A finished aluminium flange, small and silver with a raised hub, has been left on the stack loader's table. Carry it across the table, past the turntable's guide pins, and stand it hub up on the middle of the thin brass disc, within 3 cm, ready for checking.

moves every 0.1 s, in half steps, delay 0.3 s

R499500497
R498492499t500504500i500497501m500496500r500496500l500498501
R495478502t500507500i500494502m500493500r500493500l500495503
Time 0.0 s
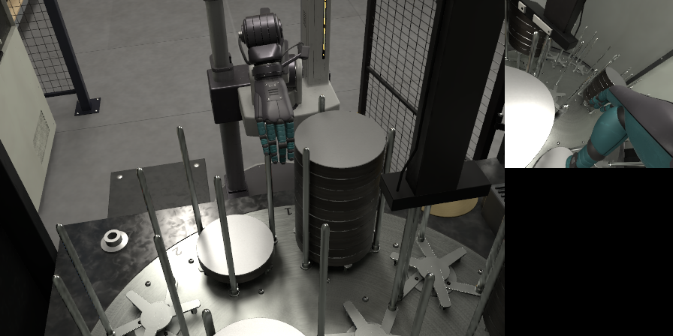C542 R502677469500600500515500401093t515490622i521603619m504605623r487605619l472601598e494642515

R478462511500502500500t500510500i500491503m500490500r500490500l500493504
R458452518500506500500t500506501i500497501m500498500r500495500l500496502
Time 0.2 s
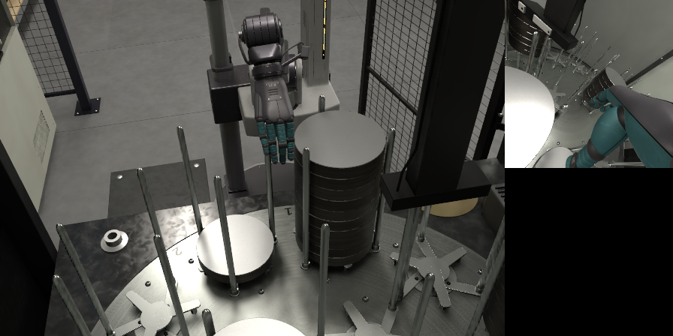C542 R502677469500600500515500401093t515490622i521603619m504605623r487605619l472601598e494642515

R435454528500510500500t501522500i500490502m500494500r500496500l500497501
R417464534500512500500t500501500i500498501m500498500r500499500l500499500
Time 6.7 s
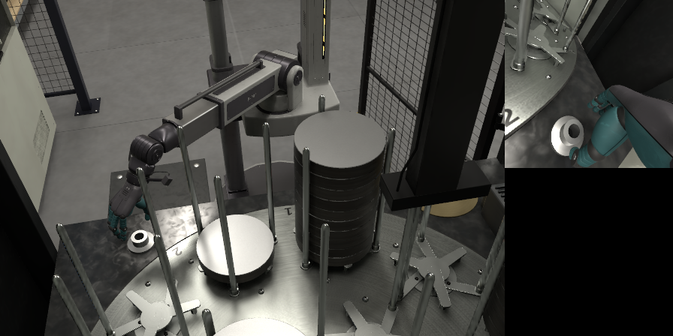C542 R396772496500600499435499424078t515501622i521593622m504594623r488595620l472594602e426725540

R501516498
R503532499
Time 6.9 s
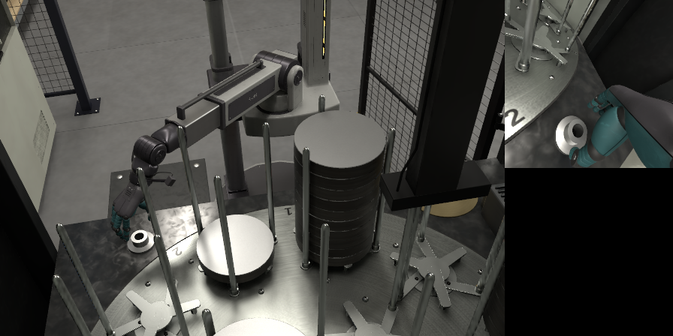C542 R397772496500600499435499424078t515501622i521593622m504594623r488595620l472594602e427725540

R503544497
R503546497
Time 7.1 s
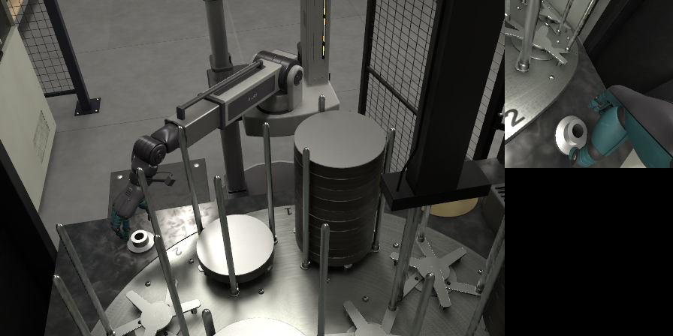C542 R397772496500600499435499424078t515501622i521593622m504594623r488595620l472594602e427725540

R503540497
R501528498
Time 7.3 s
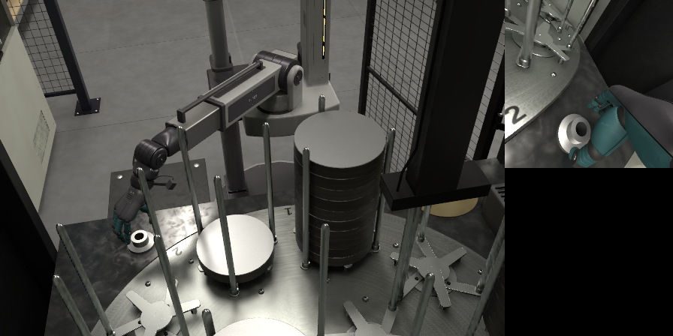C542 R397777496500600499435500424078t515501622i521593622m504594623r488595620l472594602e427728540

R501514498
hold
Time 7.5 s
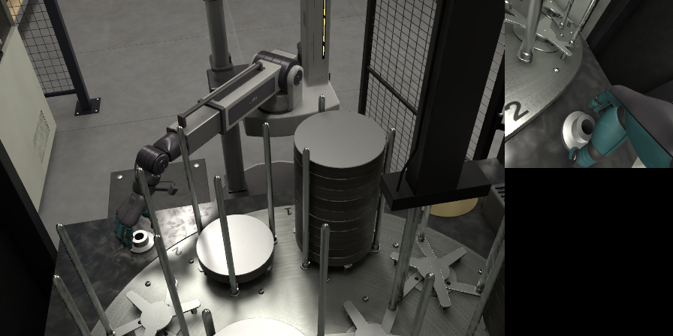C542 R398782496500600499435500424078t515501622i521593622m504594623r488595620l472594602e428732540

hold
Rt500502500i500498500m500498500r500499500l500499501
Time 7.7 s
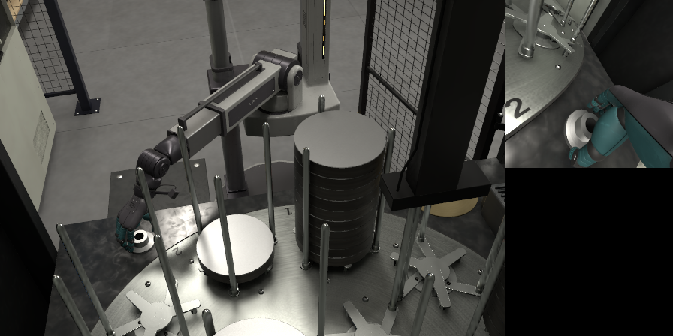C542 R398784495500600499435500424078t515501622i521593622m504594623r488595620l472594602e428735540

Rt500505500i500495501m500495500r500496500l500496502
Rt500508500i500492501m500492500r500492500l500493503
Rt500510500i500490501m500490500r500490500l500491503
Rt500510500i500489500m500489500r500489500l500491503
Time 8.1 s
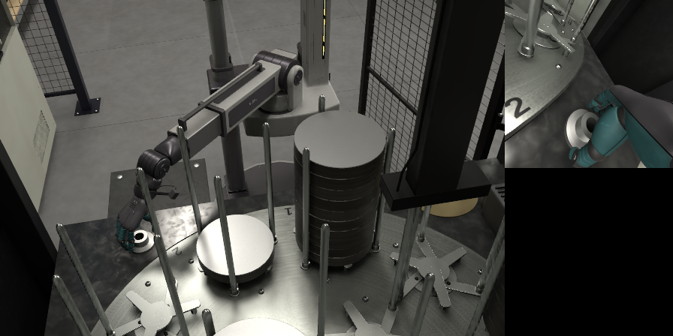C542 R398784495500600499435500424077t515501622i521593622m504594623r488595620l472594602e428736540

Rt500508500i500489500m500489500r500489500l500490502
Rt499505500i500491500m500489500r500489500l500490502
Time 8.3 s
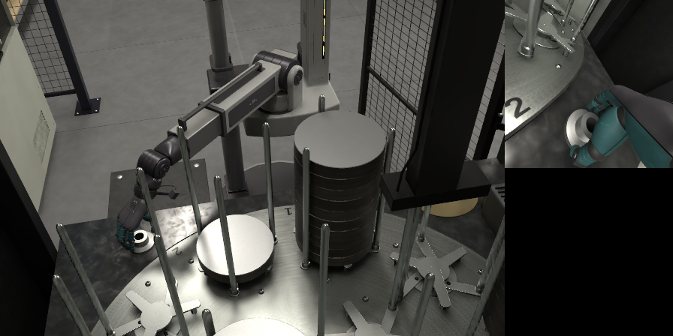C542 R398784495500600499435500424069t515505622i521588623m504590623r488591620l472590604e428736540

Rt499505500i500495500r500489500l500491501
Rt500506500i500494500m500501500r500495500
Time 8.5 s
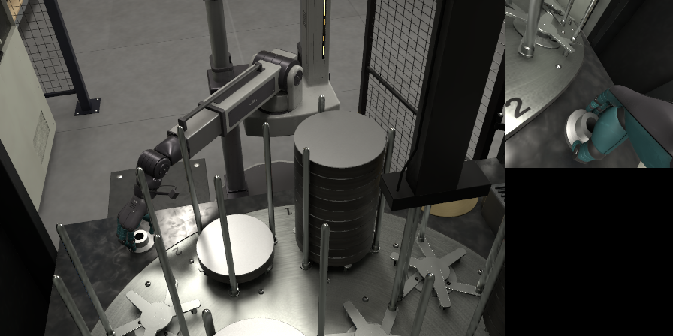C542 R398784495500600499435500424055t516512622i521581623m504583623r488584620l472584606e428736540

Rt500500499m500498499r500495500l501495500
Rt501513497i499490498m500493498r500496500
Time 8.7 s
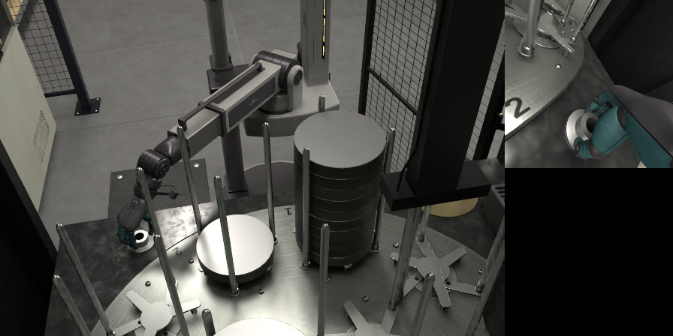C542 R398784495500600499435499424045t515516622i521575623m504577623r488577620l472577607e428736540

Rt502525492i499484496m500489497
Rt503530491i499483496l500499500
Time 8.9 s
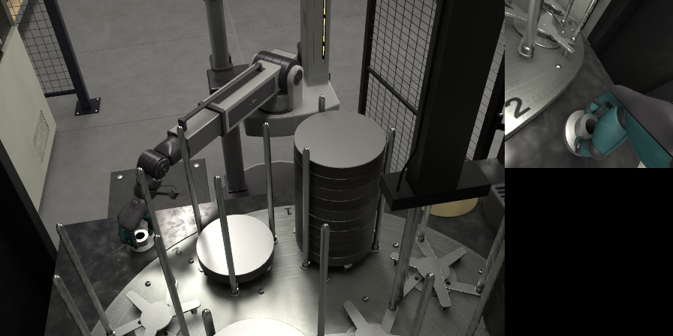C542 R398784495500600499435500424041t515517622i521572623m504575623r488571620l472572608e428736540

R500492500t502528491i500482496m500489497l500499500
R500482500t501521494i500485497m501490498r500495499l500496500
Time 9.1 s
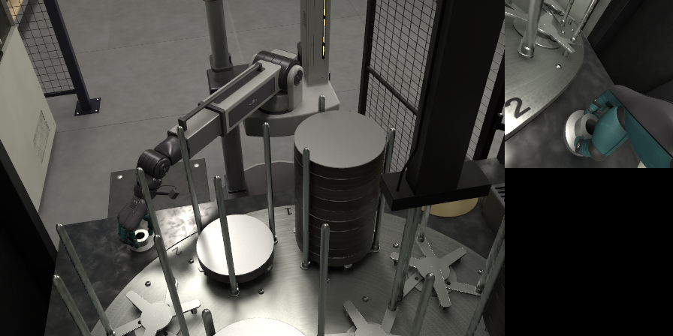C542 R398784495500600499435500424040t515517622i521571623m504574623r488569620l473570608e428736540

R504468501
R505460504
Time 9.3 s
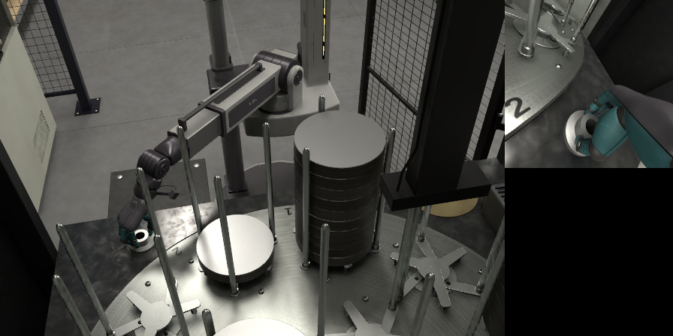C542 R398784495500600499435500424038t515519622i521570623m504574623r488568620l473570608e428736540

R506460507t501523494r501496499
R505468509t502527492i498485497m501489497r501495499
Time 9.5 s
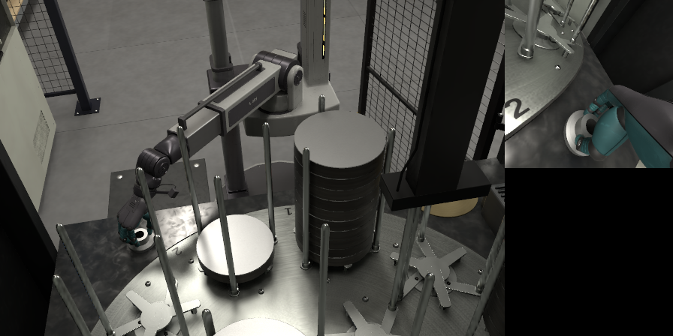C542 R398782495500600499435499424037t516519621i522569623m503574623r487568620l473568608e428734540

R502480505t502530490i498484496m501488497
Rt502531490i498483496
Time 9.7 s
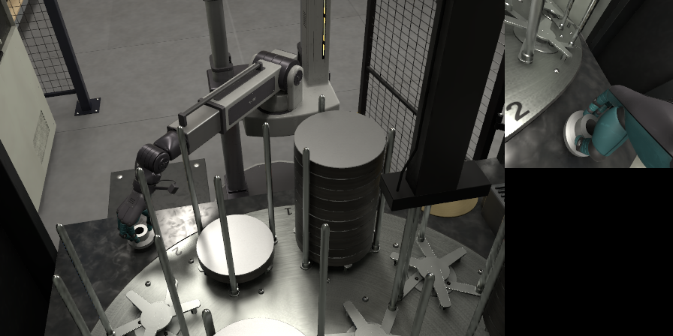C542 R398778496500600499435499424037t515518622i522568623m504573623r487566620l473566608e428731540

Rt501530491
Rt501528492i499484496m501489497
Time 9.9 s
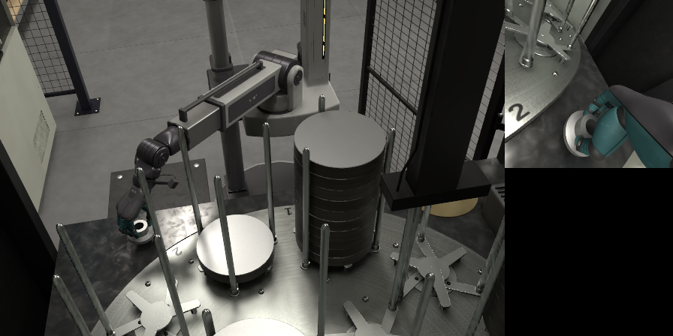C542 R399775497500600499435499424037t516518622i522568623m504573623r488566620l473566608e429728541

R503496499t501525493i499486497m501490497
R507482505500498500500t500523493i499488497m501491497
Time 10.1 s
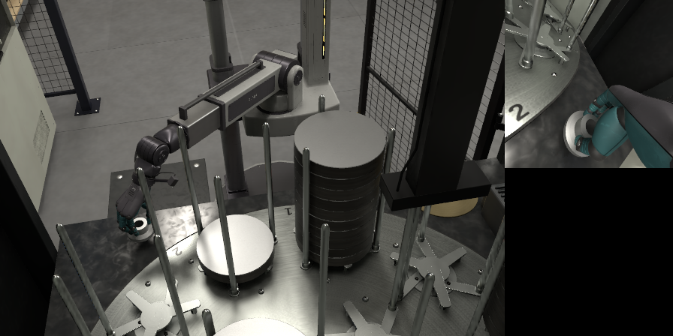C542 R399774497500600499435499424037t516519622i522568623m504573623r488566620l473566608e429727542

R510464513t500521495i498489498m501491498
R521444523502498501500t500520495m501492498r500496499
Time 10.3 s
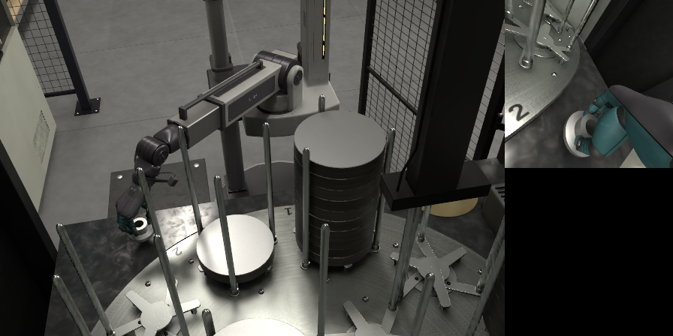C542 R399774497500600499435499424037t516518622i522568623m504573623r488566620l473566608e429727541

R532428532502496501500
R545420538t500519496i499490498
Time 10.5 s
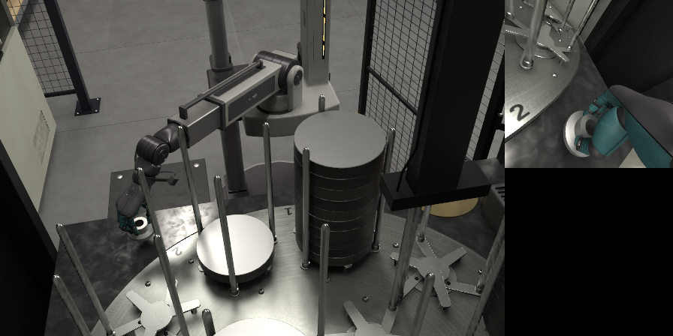C542 R399772498500600499435499424037t516518622i522568623m504573623r488566620l473566608e429726542

R555418539
R567420538t500520495
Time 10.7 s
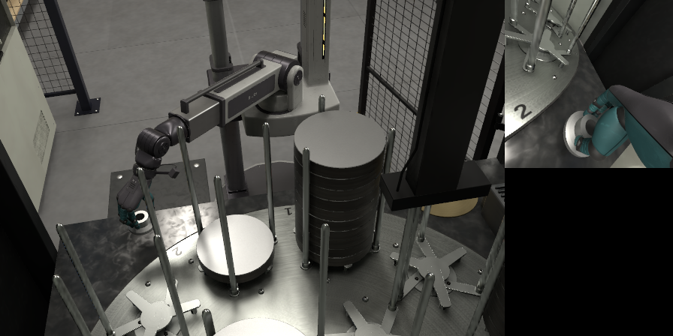C542 R401767500500600499436500423038t516518622i521568623m504573623r487566620l473566608e431721544

R576424535501502498500t500521495
R582432533501506498500
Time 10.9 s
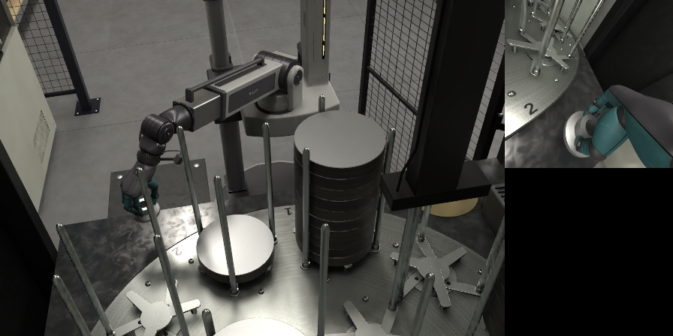C542 R405758505500600499437499423038t516518622i521568623m504573623r487566620l473566608e435714549

R584436532501506498500t500522494i499489498
R588436527500506500500
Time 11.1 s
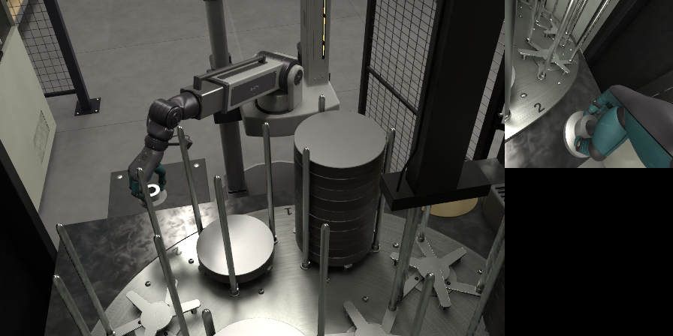C542 R412749509500600499437499423038t516517622i521568623m504573623r487565620l473566608e441707553

R592438524502506501500
R594442523503506499500i499489497
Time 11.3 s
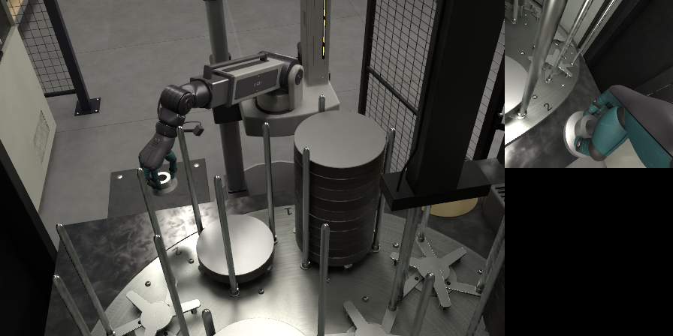C542 R421742513500600499435499424038t516517622i521568623m504573623r487565620l473566608e449701557

R593446520501506498500t499520495
R597452517501506498500
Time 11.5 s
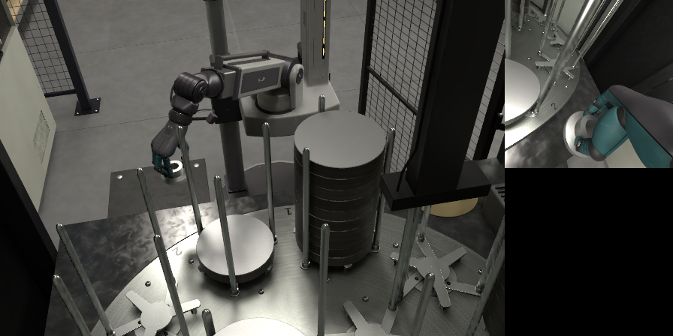C542 R430735516500600499433499425037t516518622i521568623m504573623r487565620l473566608e457696560

R599456516501506498500t499523494m500491498r501496499
R601458517t500526492i499488497m500490497
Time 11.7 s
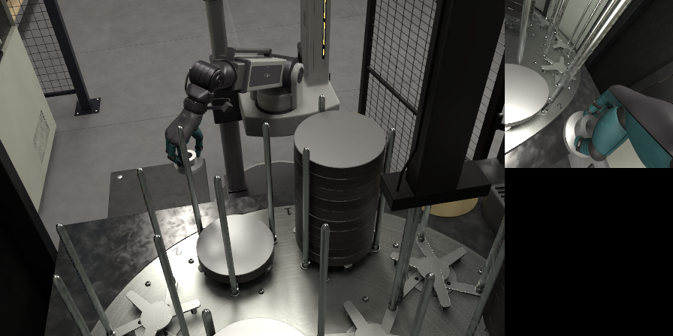C542 R443727520499600499431499428037t516518622i521568623m504573623r487565620l473566608e470689563

R599460516500502500500t500528492i499487497
R603462518r501495499
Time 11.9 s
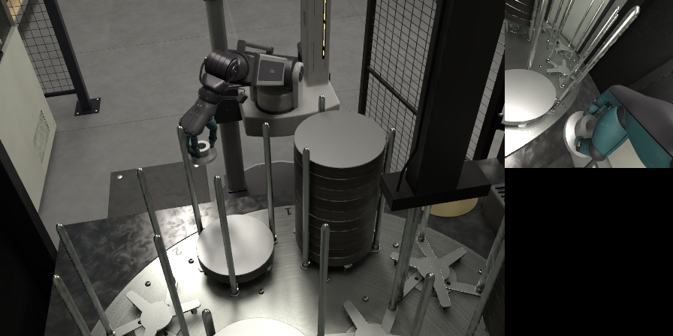C542 R451723521499600499430499429037t515518622i521568623m504573623r487565620l473566608e475687564

R602464520
R603464522501496498500t500527492m501490497
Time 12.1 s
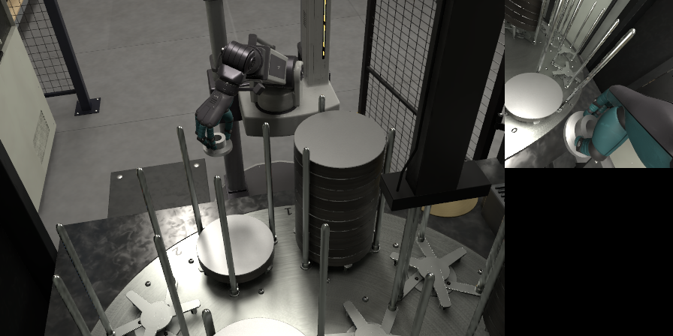C542 R462719524499600498429498430037t515518622i521567623m503573623r487566620l473566608e484684566

R602468524500494500500t500525493i499488497r501496499
R604472527500492500500
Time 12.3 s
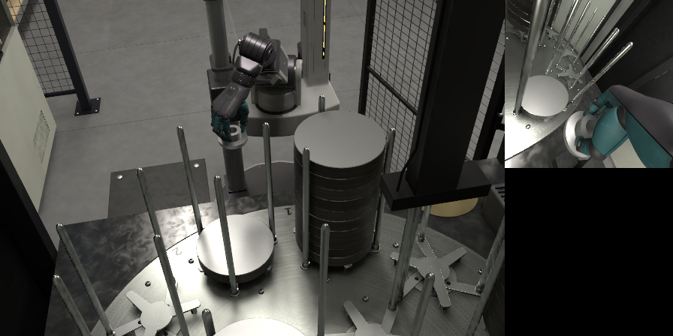C542 R472715526499600498428498430037t515518622i521567623m503573623r487566620l473566608e493681568

R602476526500490500500t500523493
R602482526500488500500t500524493m501491497
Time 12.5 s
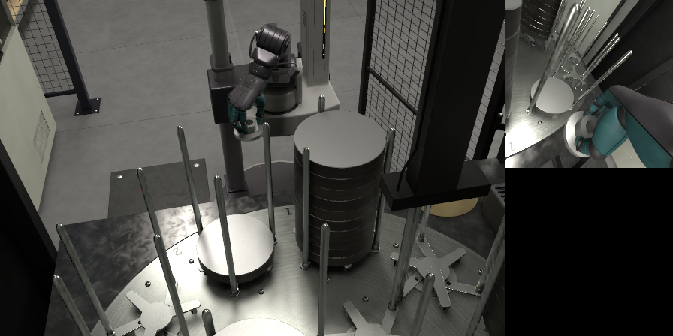C542 R483711529499600498429497430037t515518622i521567623m503573623r487566620l473566608e501678571

R606486525500486500500
R607492524501484498500t500525493
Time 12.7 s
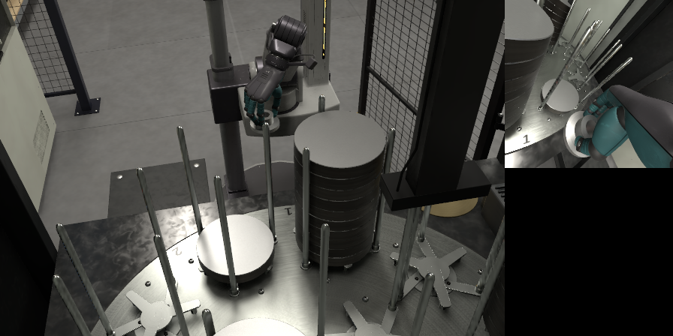C542 R495708532498600497431496428037t515518622i521567623m504573623r487566620l473566608e510676574

R609500524501484498500
R606510521501482498500t500526492m501490497
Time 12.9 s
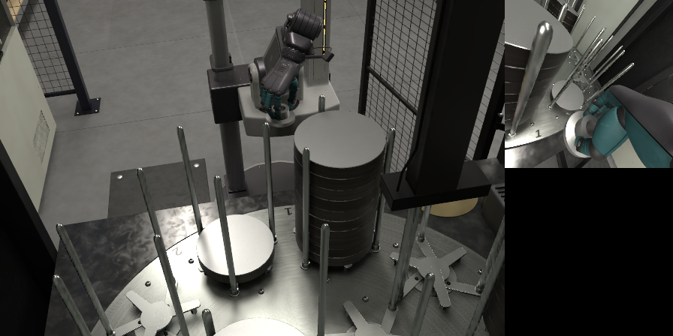C542 R506706535497600496434495425037t515518622i521567623m504573623r487566620l473566608e518674577

R605520518501482498500
R604524514503482499500
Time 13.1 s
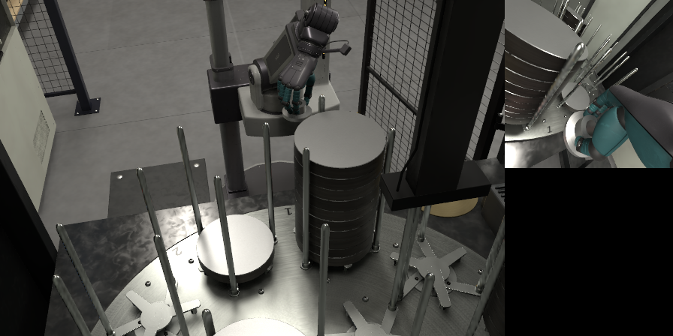C542 R517705538497600496438495422037t515518622i521567623m504573623r487566620l473566608e526674580

R605526512503480499500
R604534509501480496500
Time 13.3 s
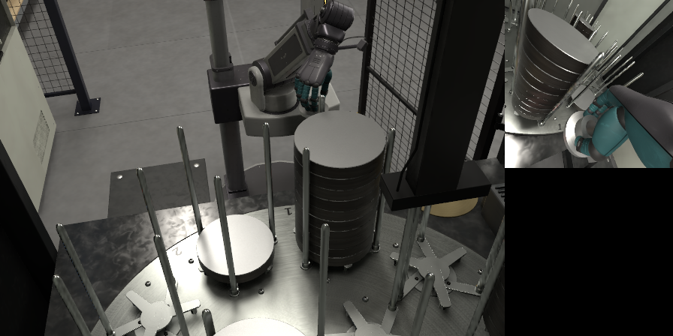C542 R529706541497600495443494418037t515518622i521567623m504573623r487566620l473566608e534675583

R601540506501482496500
R599546501503484497500
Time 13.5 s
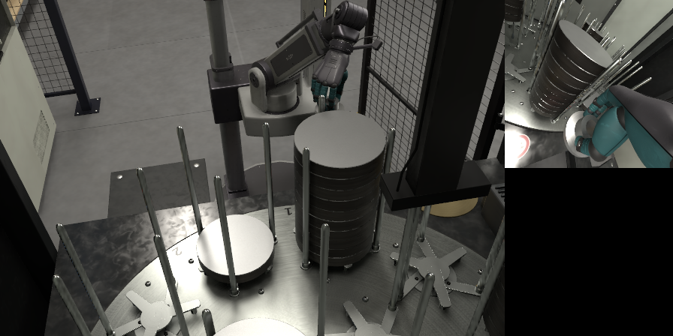C542 R540708543497600495448495414037t515518622i521567623m504573623r487566620l473566608e542677586

R598550498503486497500
R595554495501488498500
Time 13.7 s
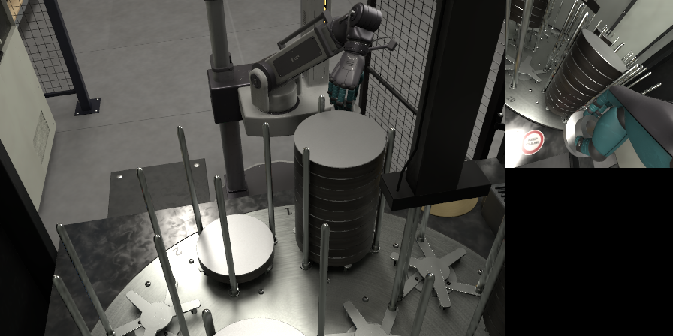C542 R551712544498600496455495411037t515518622i521567623m504573623r487566620l473566608e549679587

R592558492501490498500
R590562486503490497500
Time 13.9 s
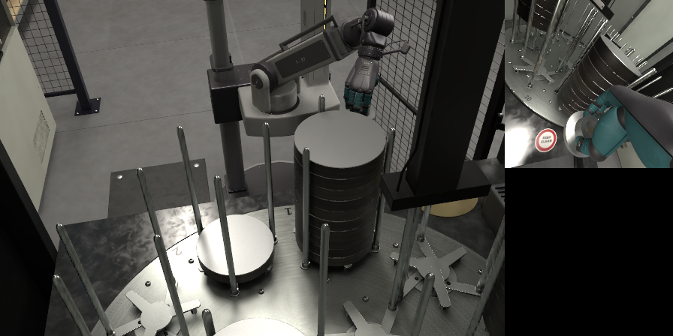C542 R562717545498600496460496408037t515518622i521567623m504573623r487566620l473566608e557683588

R590566485503492497500
R588570484501492496500
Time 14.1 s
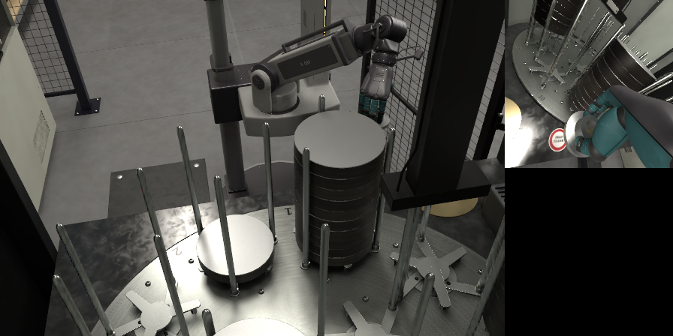C542 R572723545498600497464496407037t515518622i521567623m504573623r487566620l473566608e564687588

R585572480501494498500
R579576480501496498500
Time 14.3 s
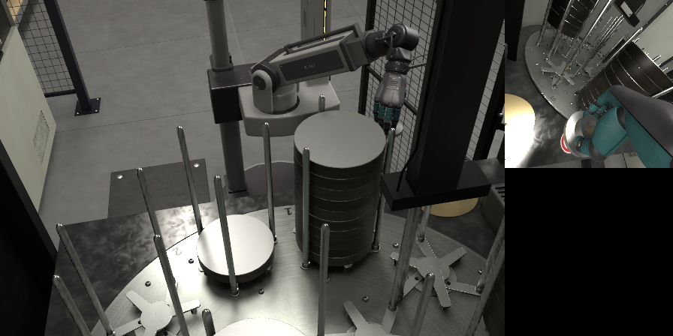C542 R582729544499600498467497406037t515518622i521567623m504573623r487566620l473566608e572692586

R576580483501496496500
R572580482501496496500
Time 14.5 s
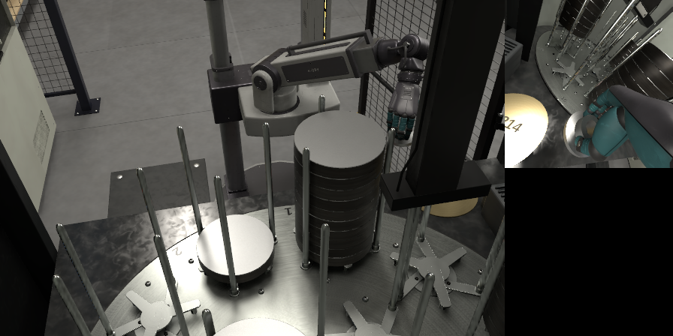C542 R592737542499600498470498405037t515518622i521567623m504573623r487566620l473566608e579698585

R567580477501496498500
R559580481
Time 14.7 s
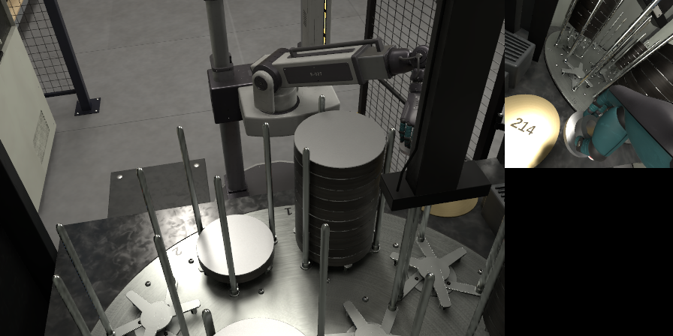C542 R601745540499600498471498404037t515518622i521567623m504573623r487566620l473566608e586704582

R553582487501496498500
R541578489
